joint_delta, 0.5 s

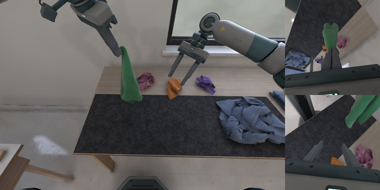R joints 84 41 -76 88 -65 94 -79, 593 -174 232, -31 40 -86, 78 63 1, 70. L joints 109 38 -76 118 101 -88 39, 540 93 407, 28 -26 -93, 70 71 1, 2. Torso joints 711. Base. Head 0 49. Camera 135 0 633, 66 0 -76, 0 -100 0

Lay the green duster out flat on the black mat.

R400591561571582345575500 L482500524466541491342498 T496 B500500500
